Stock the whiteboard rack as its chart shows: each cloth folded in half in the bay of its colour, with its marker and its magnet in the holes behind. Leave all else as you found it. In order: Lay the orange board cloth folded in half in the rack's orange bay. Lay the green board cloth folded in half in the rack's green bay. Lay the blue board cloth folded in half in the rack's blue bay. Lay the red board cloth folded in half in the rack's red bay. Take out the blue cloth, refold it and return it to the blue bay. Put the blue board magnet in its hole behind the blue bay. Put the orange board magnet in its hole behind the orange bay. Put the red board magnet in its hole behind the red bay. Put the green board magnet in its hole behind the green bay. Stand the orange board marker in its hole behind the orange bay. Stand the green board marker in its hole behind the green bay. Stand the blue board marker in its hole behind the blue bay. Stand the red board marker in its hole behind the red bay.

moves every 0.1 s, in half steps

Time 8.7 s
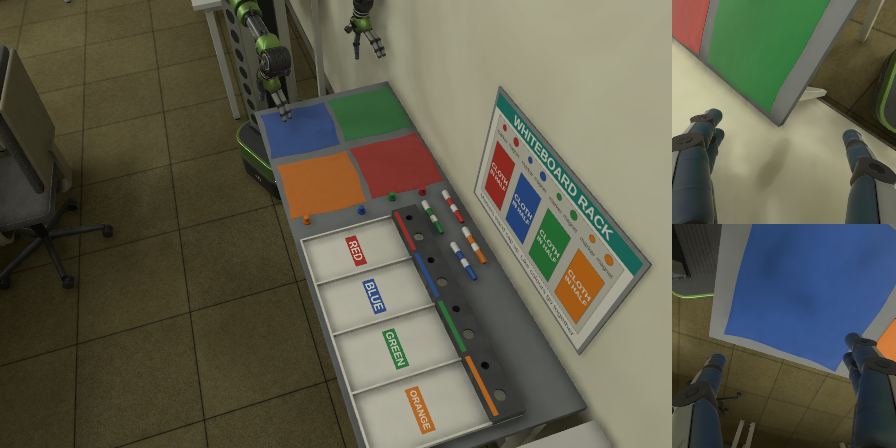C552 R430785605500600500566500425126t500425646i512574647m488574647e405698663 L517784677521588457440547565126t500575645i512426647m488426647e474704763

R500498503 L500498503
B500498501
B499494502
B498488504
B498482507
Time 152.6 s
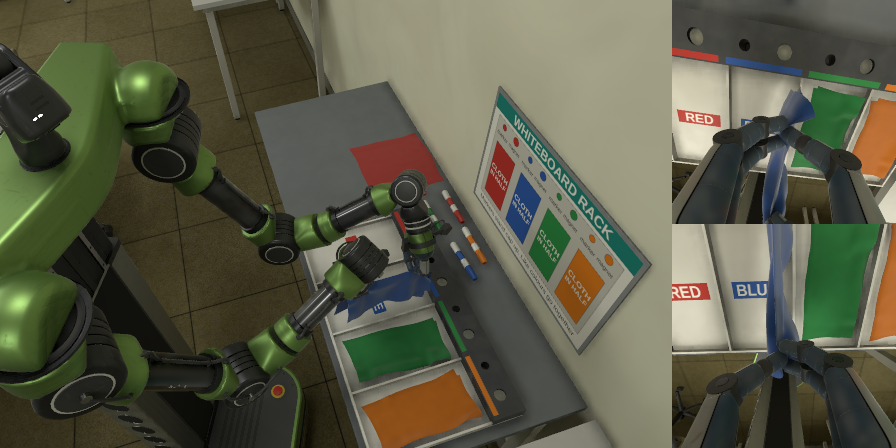C552 R498768406500600500536501407000t500495641i512503645m488505643e439746345 L537768422501600501535501406000t500506642i512496644m488495644e453748432

R502502489500494500500 L498502497500494500500
R504508482500490500500 L498506494500490500500
R506512478500488500500 L498512494500488500500
R508516477500488500500 L498516494500488500500
R506518478500488500500 L498520494500488500500
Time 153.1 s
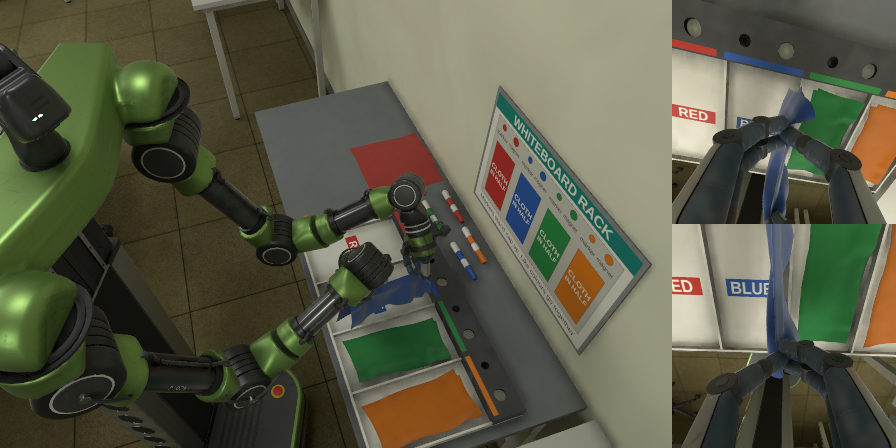C552 R500770403500600500542501409000t500495641i512503645m488505643e440746344 L537770421500600501541500409000t500506642i512496644m488495644e451749431

R505520484 L498522497
R502524489500494500500 L499522498500494497500
R500526493 L499524498500496497500
R498528494 L499526498
R496530495 L496528498
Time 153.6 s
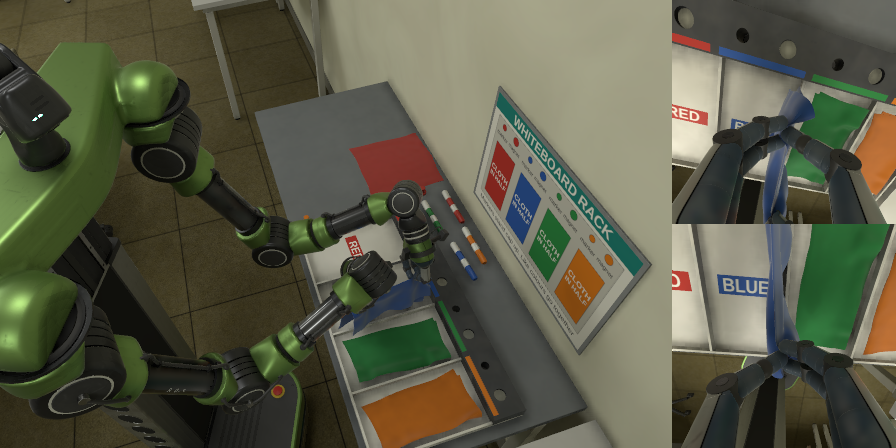C552 R500775401499600500545501411000t500495641i512503645m488505643e439747343 L537775421501600501544500410000t500506642i512496644m488495644e449750431

R498530497 L496528498
R499524498 L498522497500500500500
R499518498 L499516498
L499510498
hold
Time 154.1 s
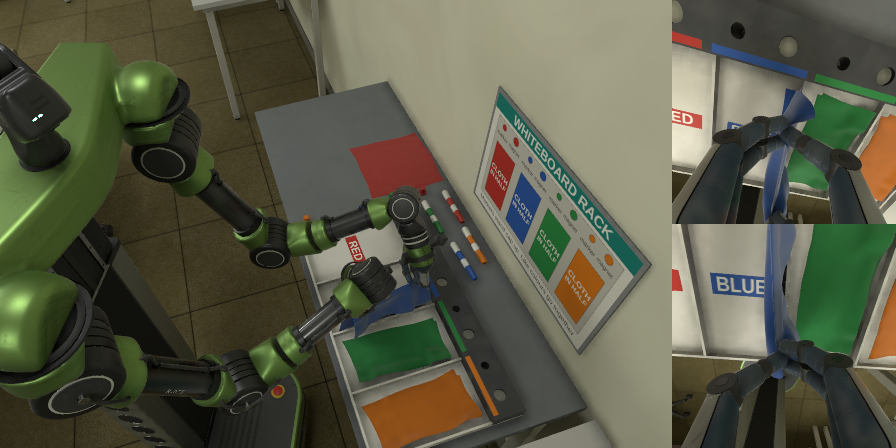C552 R500780401499600500545501411000t500495641i512503645m488505643e438748342 L537780420501600501545500410000t500506642i512496644m488495644e447751431

hold
R497500500
hold
hold
hold
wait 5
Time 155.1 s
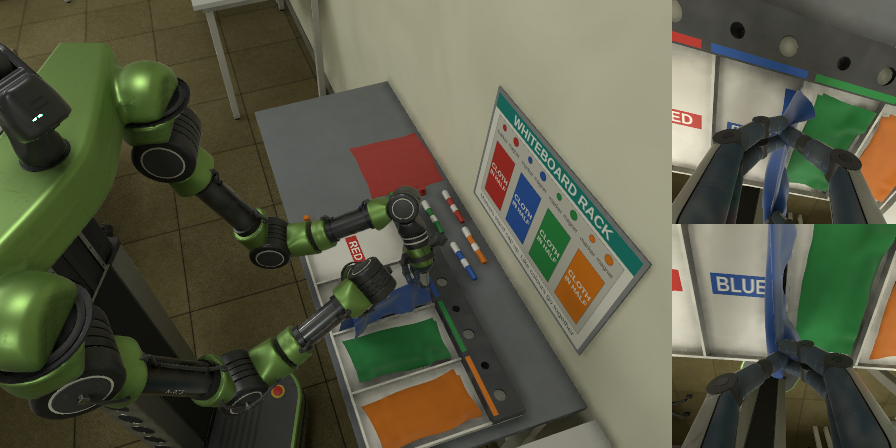C552 R500780401499600500545501411000t500495641i512503645m488505643e438748342 L537780420501600501545500410000t500506642i512496644m488495644e447751431

hold
hold
hold
hold
hold
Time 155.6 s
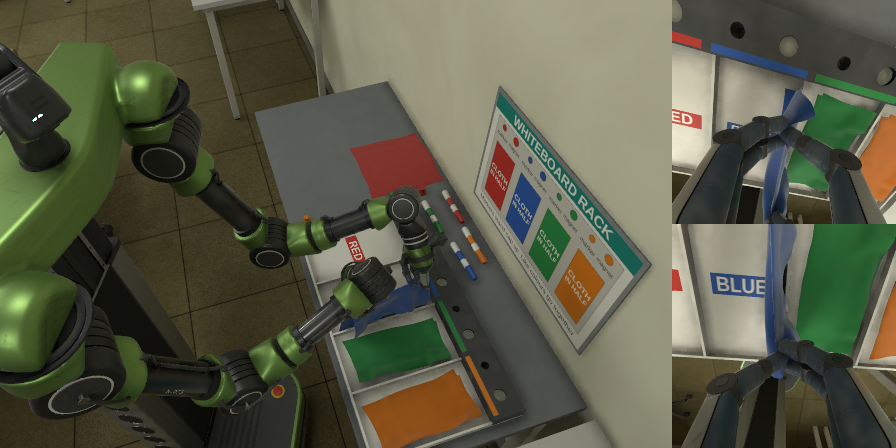C552 R500780401499600500545501411000t500495641i512503645m488505643e438748342 L537780420501600501545500410000t500506642i512496644m488495644e447751431

hold
hold
hold
hold
hold
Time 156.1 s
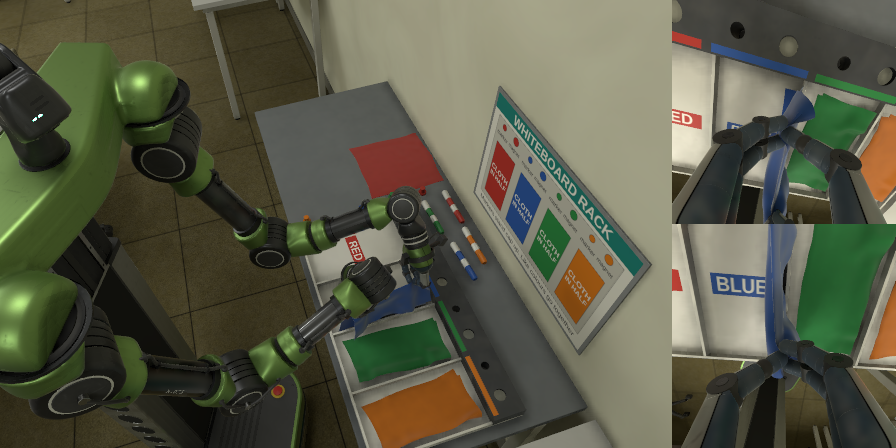C552 R500780401499600500545501411000t500495641i512503645m488505643e438748342 L537780420501600501545500410000t500506642i512496644m488495644e447751431

hold
hold
hold
hold
hold
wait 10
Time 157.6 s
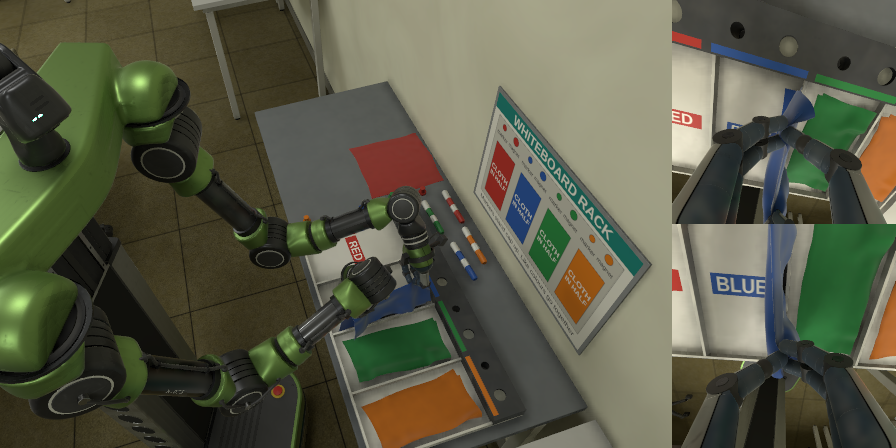C552 R500780401499600500545501411000t500495641i512503645m488505643e438748342 L537780420501600501545500410000t500506642i512496644m488495644e447751431

hold
hold
hold
hold
hold
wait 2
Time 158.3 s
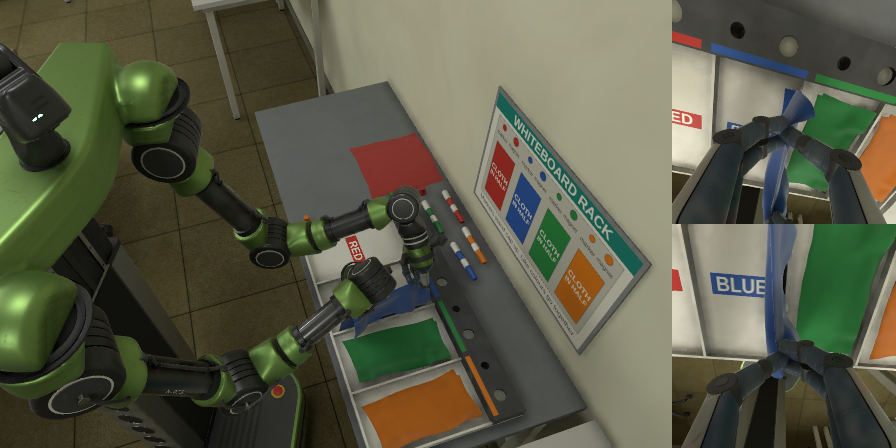C552 R500780401499600500545501411000t500495641i512503645m488505643e438748342 L537780420501600501545500410000t500506642i512496644m488495644e447751431

hold
hold
hold
hold
hold
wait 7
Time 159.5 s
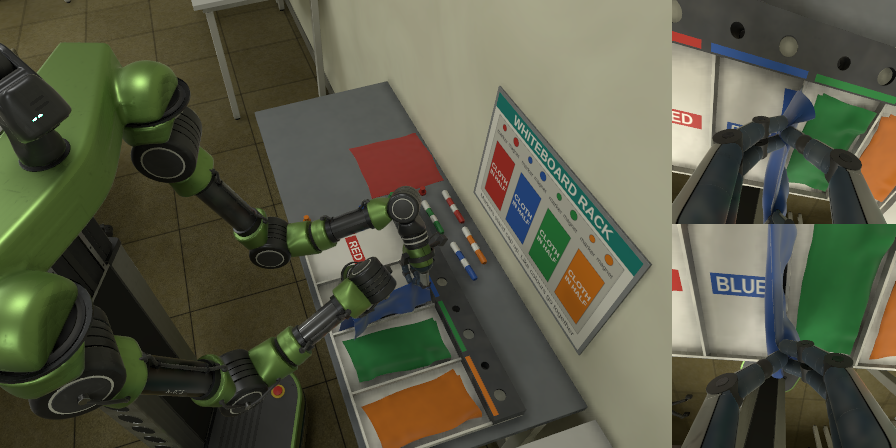C552 R500780401499600500545501411000t500495641i512503645m488505643e438748342 L537780420501600501545500410000t500506642i512496644m488495644e447751431

hold
hold
hold
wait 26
R496498505 L496498505
R493498515 L492496513
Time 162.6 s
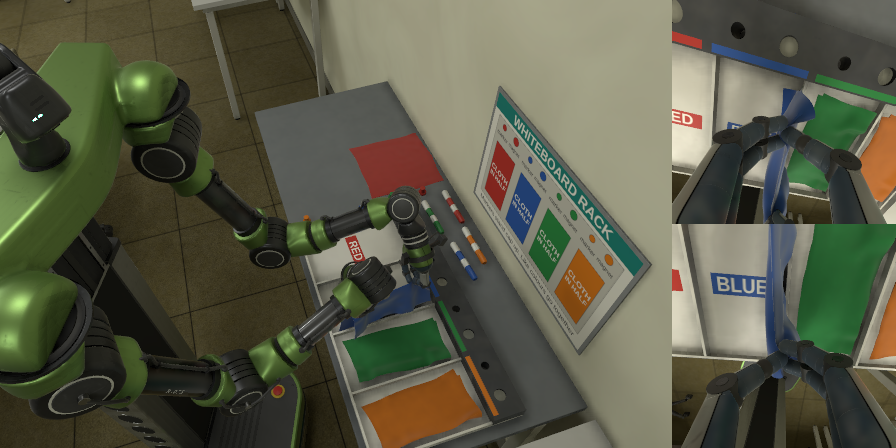C552 R500780401499600500545501411000t500495641i512503645m488505643e438748342 L537780421501600501545500410000t500506642i512496644m488495644e447751431

R489498525 L488496524
R485498533 L486496532500502500500
R482496540 L485498538
R482496543502502499500 L485498541
R483496545 L483498542500502500500
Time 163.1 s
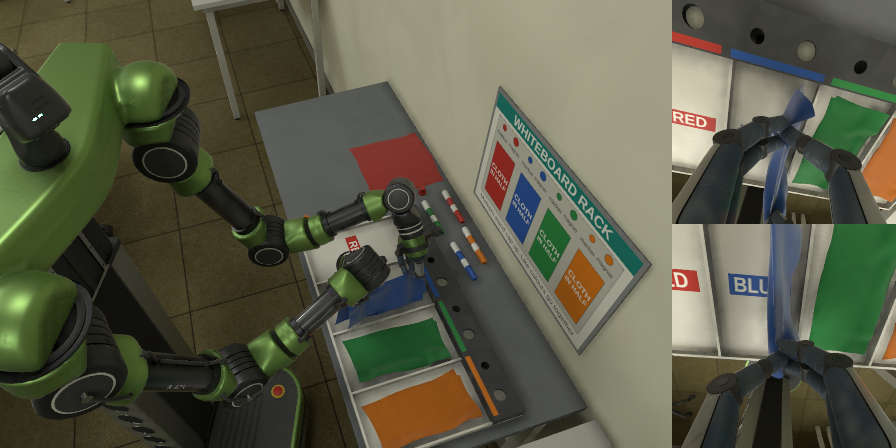C552 R497780409500600500545501411000t500495641i512503645m488505643e438747345 L535780428501600500544500410000t500506642i512496644m488495644e445752433

R485496543500502500500 L485498543
R485496543500502500500 L483498542
R483496542 L487498539501502502500
R486498535500502500500 L488498531
R489498525 L492498523
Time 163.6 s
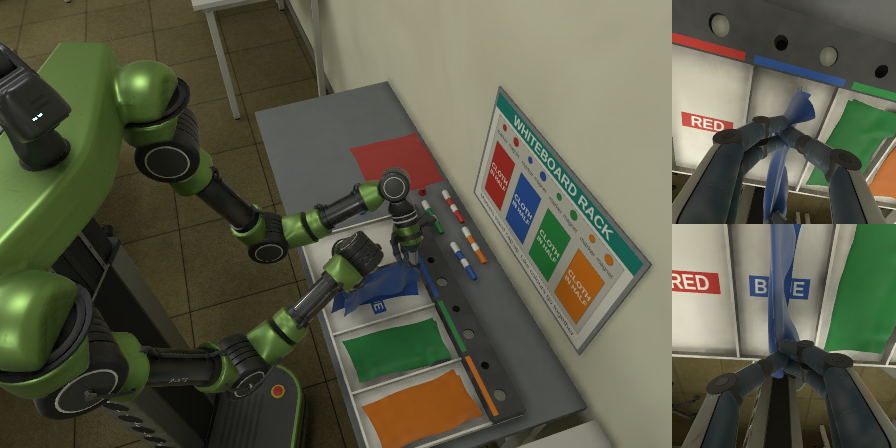C552 R495779418499600500544500410000t500495641i512503645m488505643e438745349 L532780437500600500543500410000t500506642i512496644m488495644e444752435

L495498514
hold
R497500500
hold
hold
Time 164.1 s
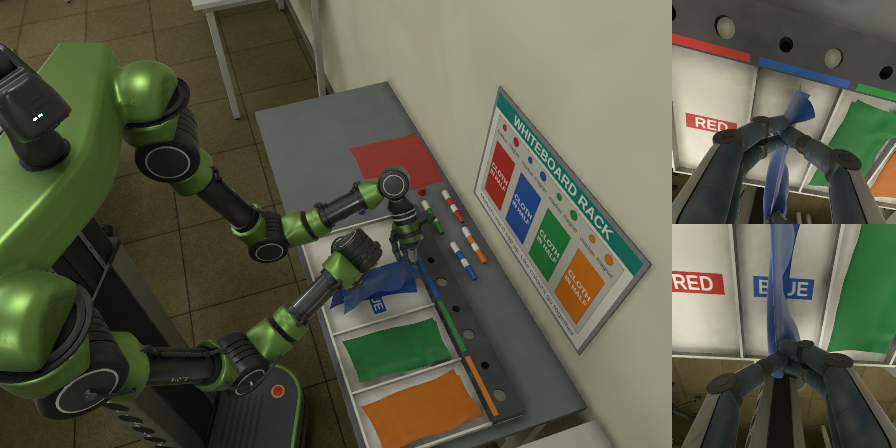C552 R494780419499600500543500410000t500495641i512503645m488505643e438745350 L532780438500600501542500409000t500506642i512496644m488495644e444752436

hold
hold
hold
hold
hold
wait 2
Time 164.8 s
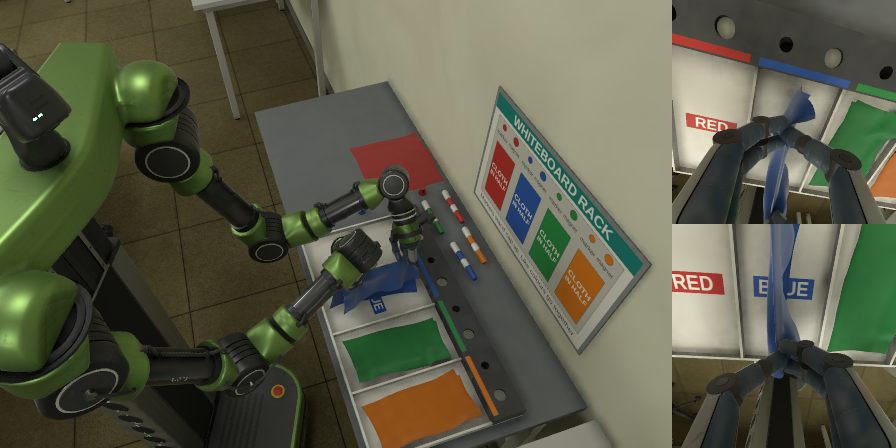C552 R494780419499600500543500410000t500495641i512503645m488505643e438745350 L532780438500600501542500409000t500506642i512496644m488495644e444752436

hold
hold
hold
hold
hold
hold
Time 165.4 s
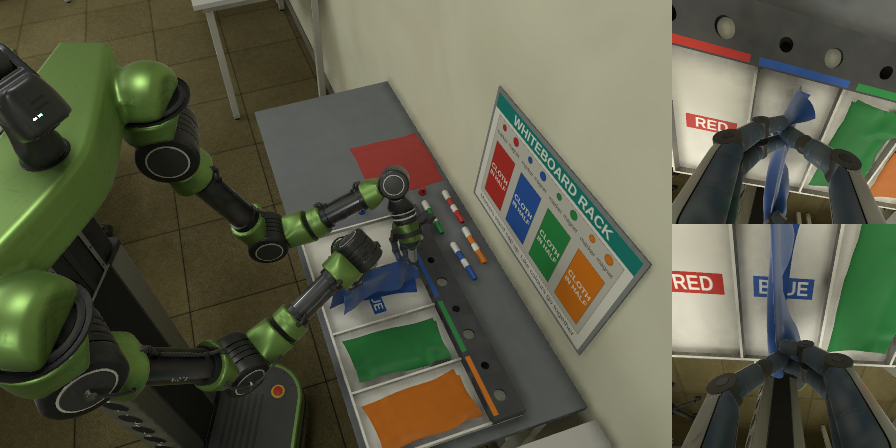C552 R494780419499600500543500410000t500495641i512503645m488505643e438745350 L532780438500600501542500409000t500506642i512496644m488495644e444752436

hold
hold
hold
hold
hold
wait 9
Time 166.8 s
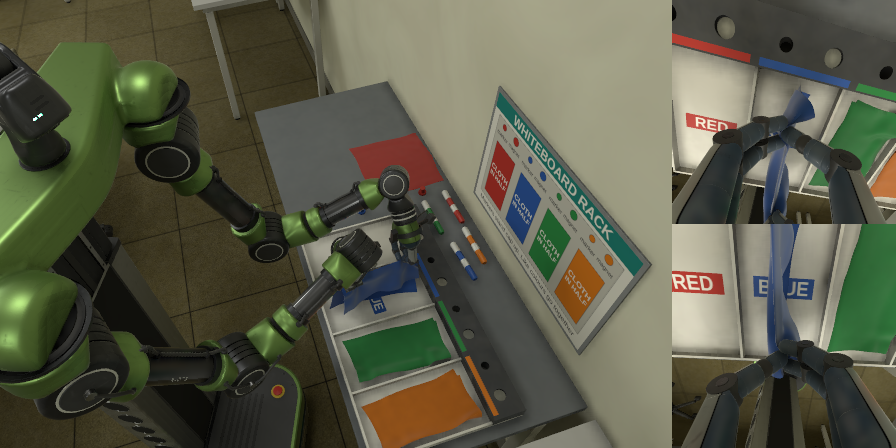C552 R494780419499600500543500410000t500495641i512503645m488505643e438745350 L532780438500600501542500409000t500506642i512496644m488495644e444752436

hold
hold
hold
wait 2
R498502497 L498502494
R498508494 L500506490500502497500
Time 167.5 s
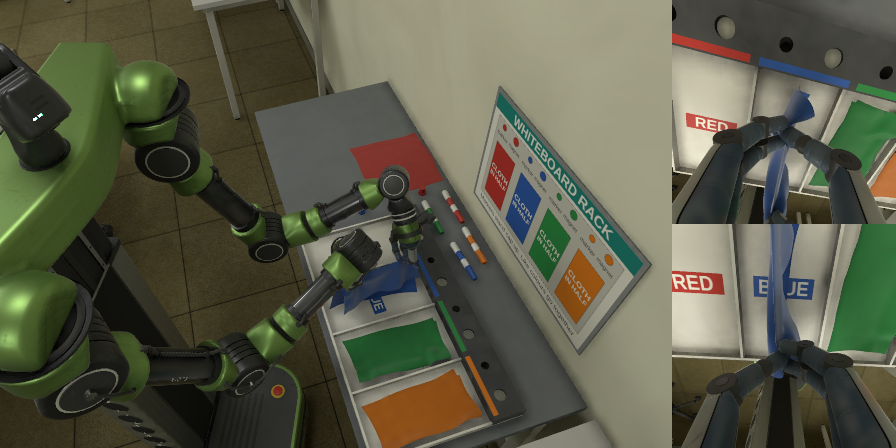C552 R494780419499600500543500410000t500495641i512503645m488505643e438745350 L532780438500600501542500409000t500506642i512496644m488495644e444752436

R498514487502502499500 L500514483
R499518481 L501518477
R499516478500504500500 L502518472500504500500
R501512477500504500500 L502514472
R501510474500504500500 L503508470500504500500
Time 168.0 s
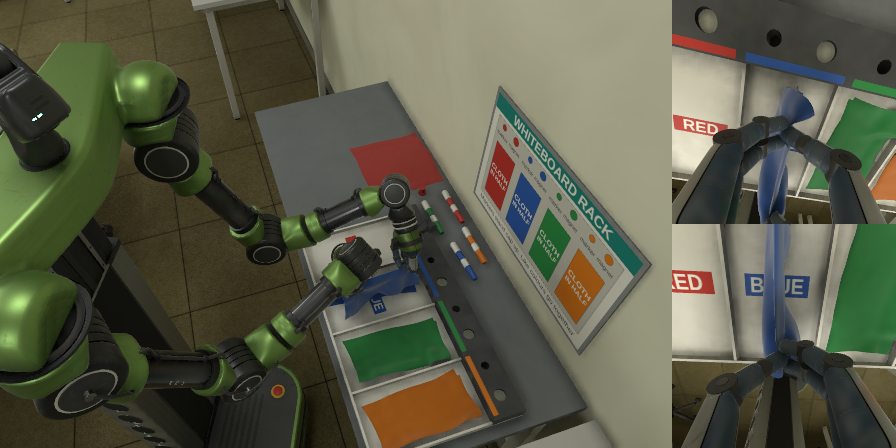C552 R494783416499600501542501409000t500495641i512503645m488505643e436746347 L532783433501600501541500409000t500506642i512496644m488495644e443752434

R503508473500504500500 L505504469500504500500
R502504472500506500500 L504502465500506500500
R502502472500506500500 L506502464500506500500
R503502470499508498500 L506502461500508500500
R504502472 L507500463
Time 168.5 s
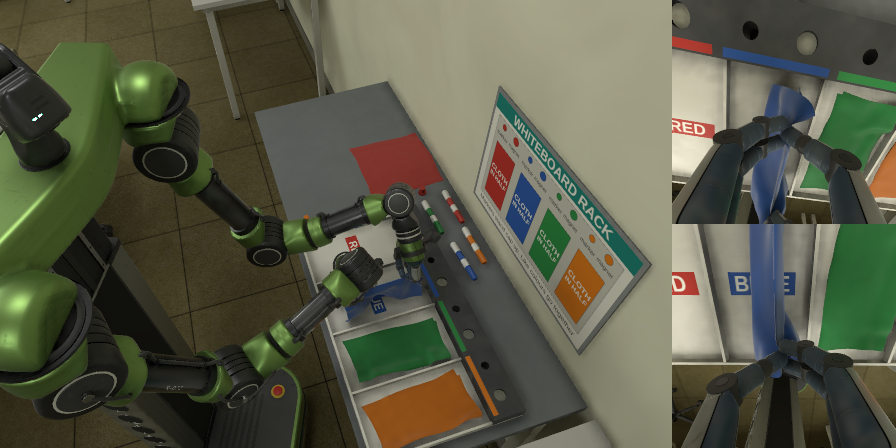C552 R495784411500600501538501408000t500495641i512503645m488505643e435748344 L534784427501600501537500407000t500506642i512496644m488495644e444752433

R505500476500506500500 L505500469500506500500
R501498482500504500500 L505498476
L502498486
R498498494
hold
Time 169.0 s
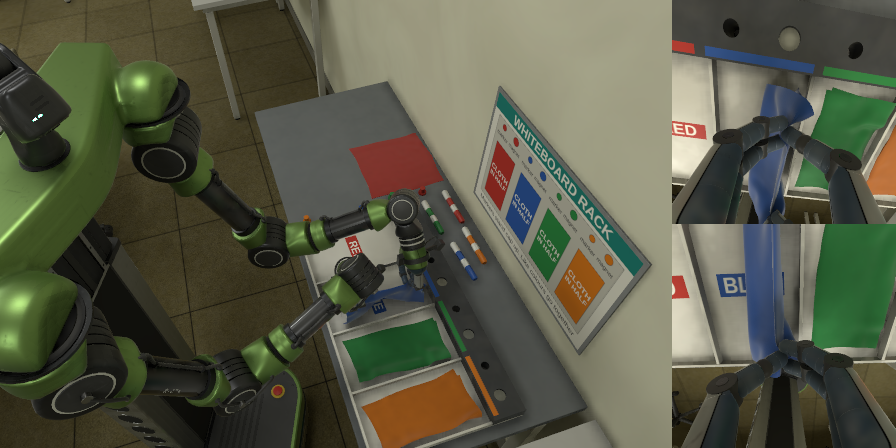C552 R496784407500600500535500406000t500495641i512503645m488505643e434749343 L535784422500600501534501406000t500506642i512496644m488495644e446752432

hold
hold
hold
hold
hold
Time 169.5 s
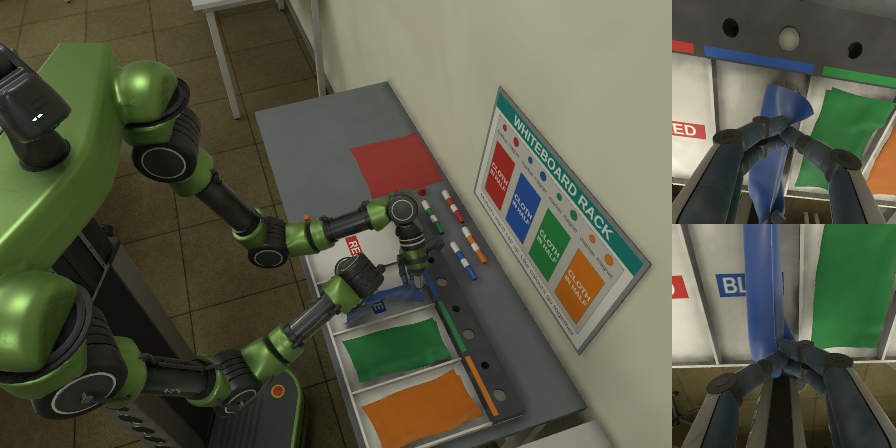C552 R496784407500600500535500406000t500495641i512503645m488505643e434749343 L535784422500600501534500406000t500506642i512496644m488495644e446752432

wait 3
R499492496 L499492498499500498500
R500484493499500498500 L499484496
R502472489496498498500 L501472494496498498500
R504464485493496498500 L503464490496496498500
R506460481493496498500 L505460486493496498500
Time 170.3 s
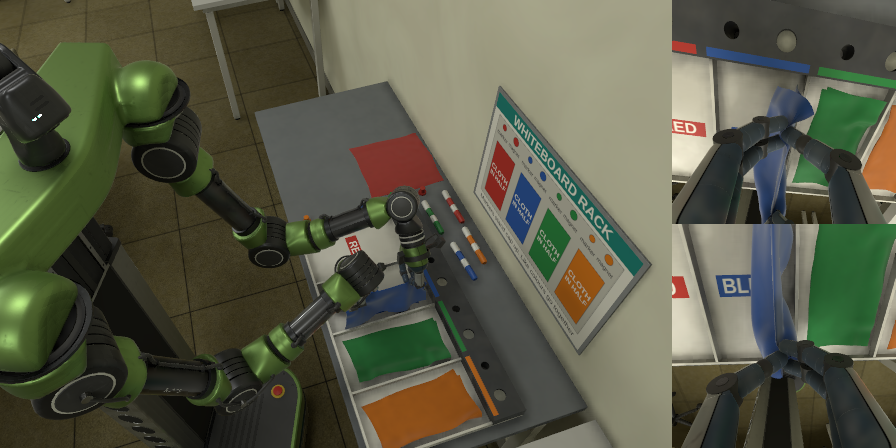C552 R497782406501600499536499407000t500495641i512503645m488505643e435749343 L535782422501600499535499406000t500506642i512496644m488495644e446751432

R508458477494496499500 L504460482493496498500
R507464472496496498500 L505464479
R508468470496496498500 L505470476496496498500
R507474465 L507472472
R509478461497496500500 L508476467499496498500
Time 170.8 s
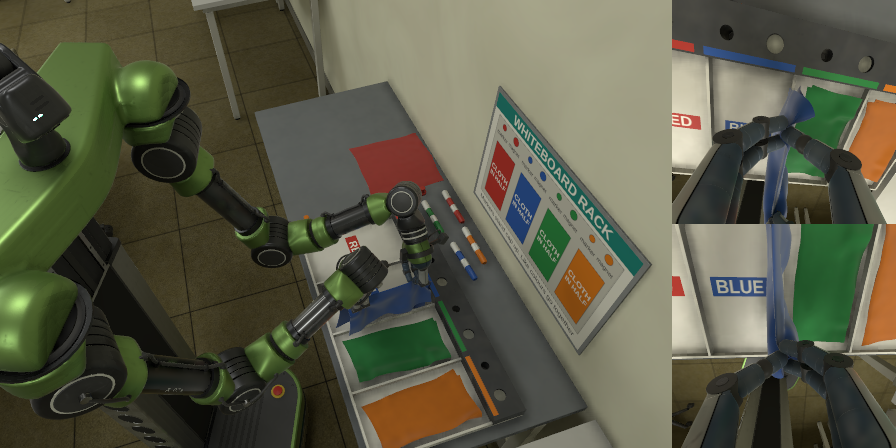C552 R499774400502600495539495408000t500495641i512503645m488505643e437748343 L537774417503600495538494408000t500506642i512496644m488495644e448751431

R511480457 L510480463499496498500
R513484456497496500500 L509484459
R514486455 L511488457497496500500
R513490456 L509490459
R510494463500498500500 L508494467
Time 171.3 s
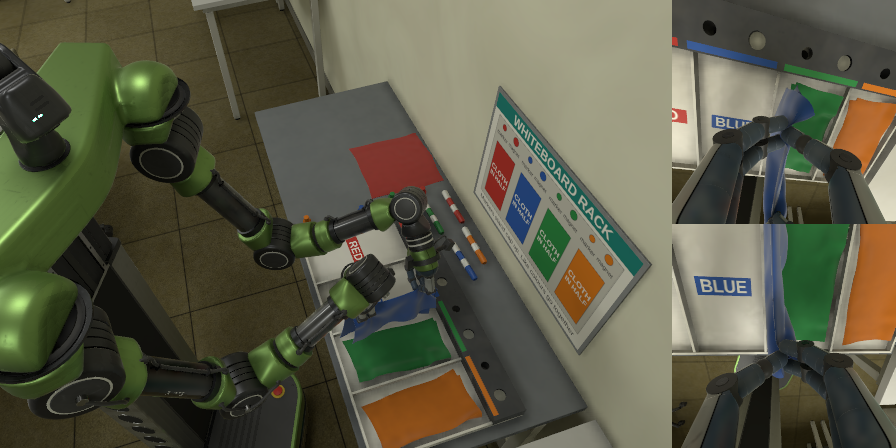C552 R502771393503600494541494409000t500495641i512503645m488505643e438748340 L539771410503600494540494409000t500506642i512496644m488495644e451749429

R506498474 L505496476
R502504489499498498500 L502500489
R498510501496500498500 L497506500499500498500
R494518512 L494516512496500498500
R491526521493500498500 L492524523495500496500
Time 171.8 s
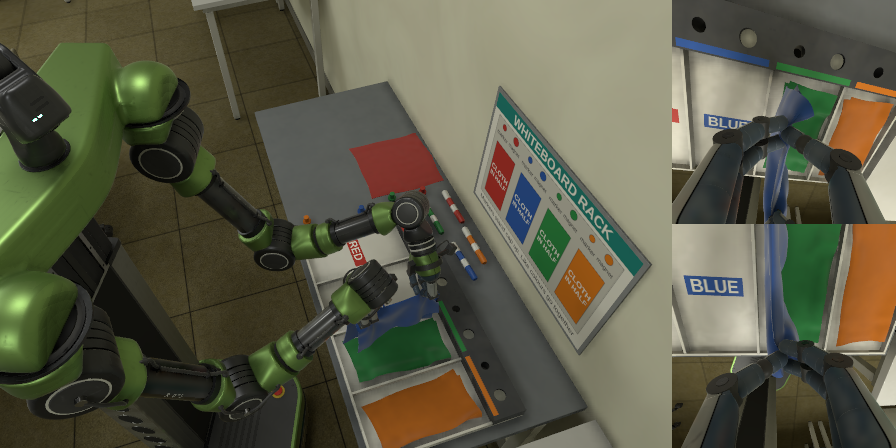C552 R503772389503600493541492409000t500495641i512503645m488505643e438748339 L540772407504600493540492409000t500506642i512496644m488495644e451749428

R486530528493500498500 L490528530492500496500
R486532532492500496500 L489528533492500496500
R486528535 L486526535
R485524538495500496500 L487522537495500496500
R484518539496500498500 L485520538496500498500
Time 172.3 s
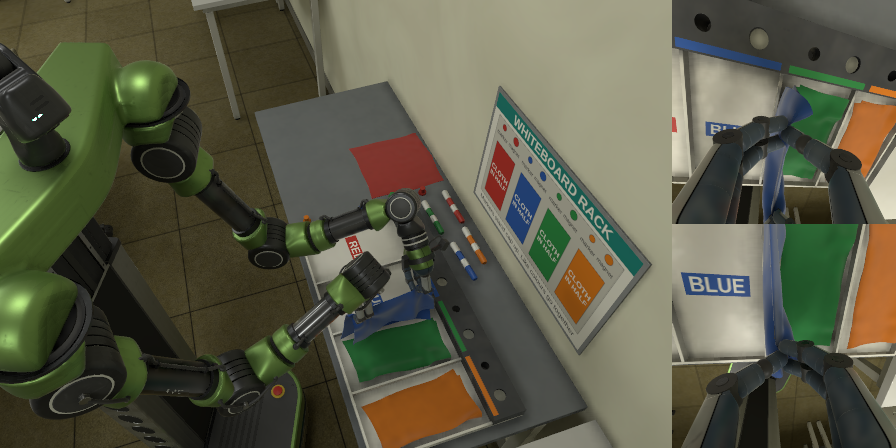C552 R500778396505599488541487410000t500495641i512503645m488505643e436748342 L538778414506599489540487409000t500506642i512496644m488495644e446752431

R485516541496500498500 L487518539496500498500
R483514542496500498500 L485514541
R483512545 L483512542497500500500
R483510545498502497500 L482510543497500500500
R483508545499502498500 L483508545497502500500
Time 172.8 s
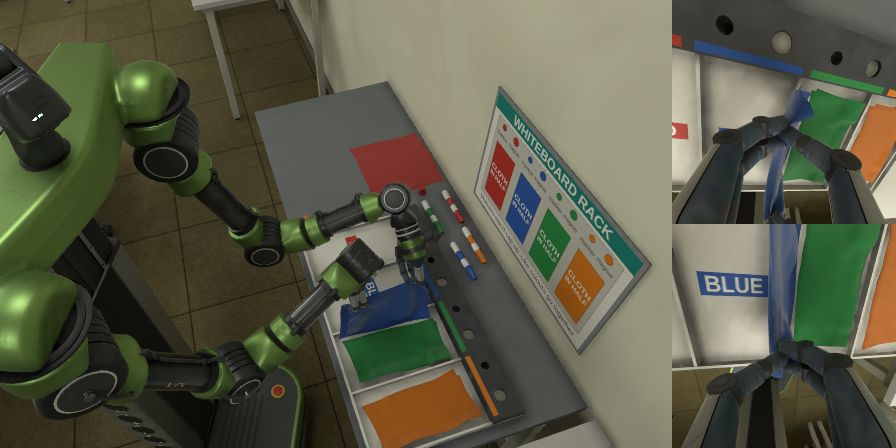C552 R498782405506599485541484410000t500495641i512503644m488505643e436747347 L535781423507599486540484410000t500506642i512496644m488495644e442753434

R482504543499502498500 L485504541499502498500
R484502539 L485502538
R487500529 L488500528
R490498520 L491498521
R493498510
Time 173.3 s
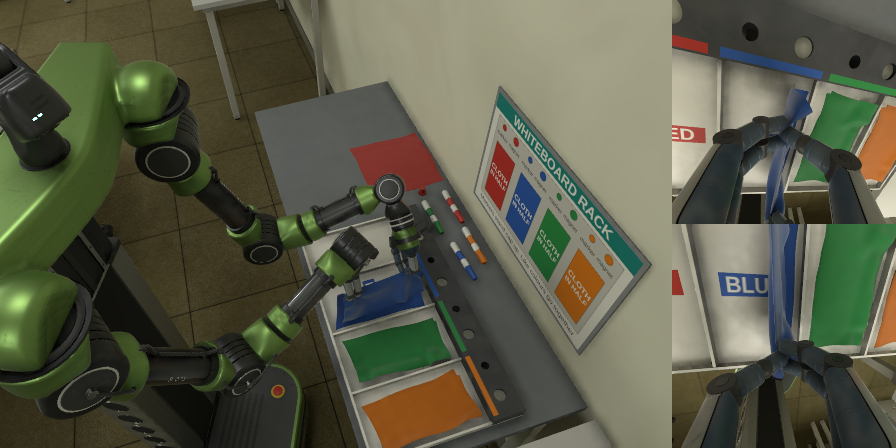C552 R495782413507599484540483410000t500495641i512503644m488505643e436746350 L533782430508599485539483409000t500506642i512496644m488495644e441753436

hold
hold
hold
hold
hold
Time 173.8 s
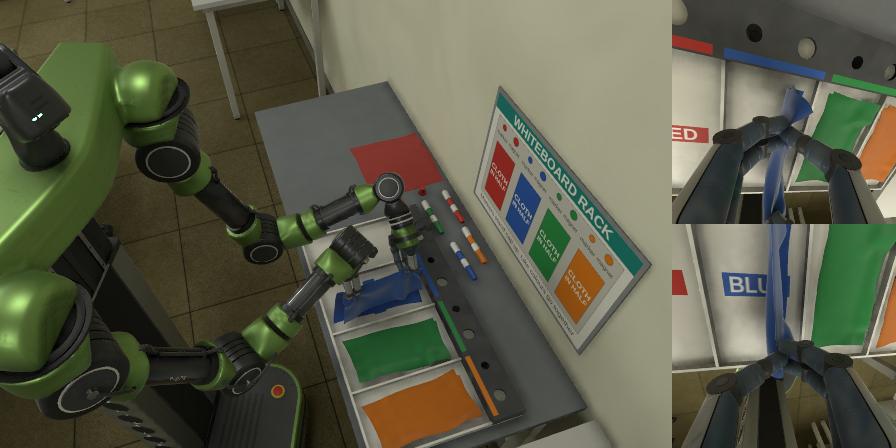C552 R495782414507599485540483410000t500495641i512503644m488505643e436746351 L533782431508599485539483409000t500506642i512496644m488495644e441753436

hold
hold
hold
hold
hold
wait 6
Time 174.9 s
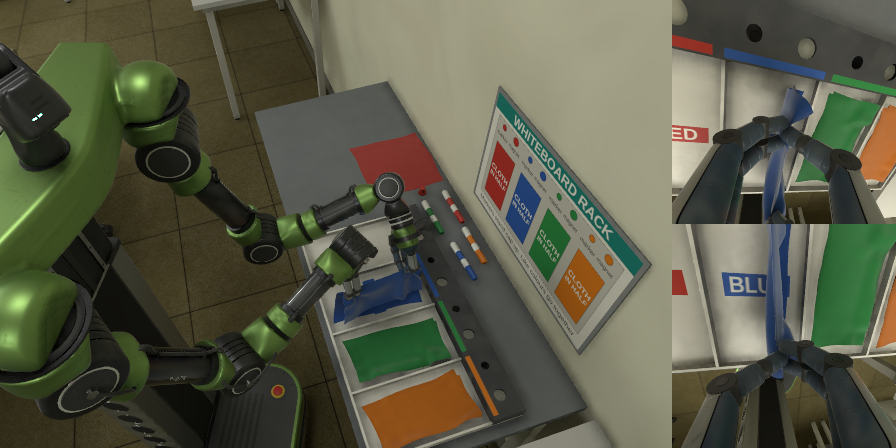C552 R495782414507599485540483410000t500495641i512503644m488505643e436746351 L533782431508599485539483409000t500506642i512496644m488495644e441753436

hold
hold
hold
hold
hold
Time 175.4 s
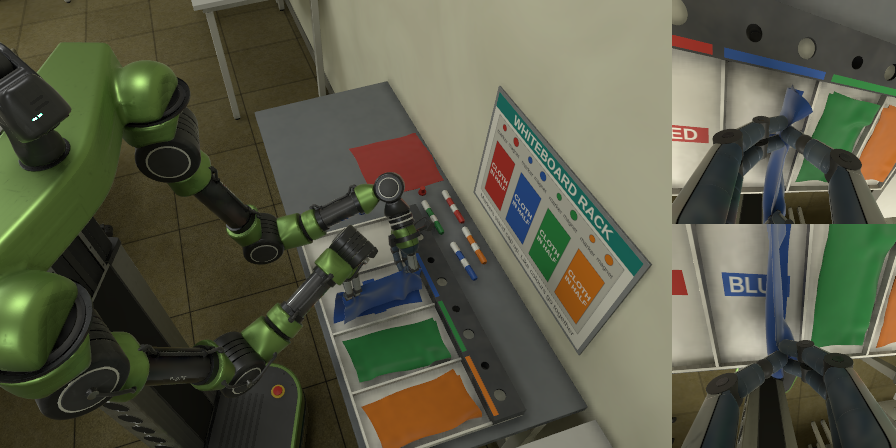C552 R495782414507599485540483410000t500495641i512503644m488505643e436746351 L533782431508599485539483409000t500506642i512496644m488495644e441753436

hold
hold
hold
hold
hold
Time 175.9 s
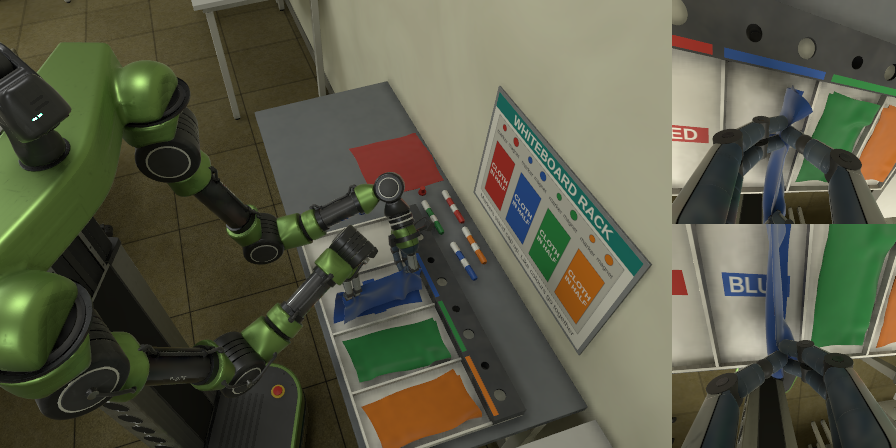C552 R495782414507599485540483410000t500495641i512503644m488505643e436746351 L533782431508599485539483409000t500506642i512496644m488495644e441753436

hold
hold
hold
hold
hold
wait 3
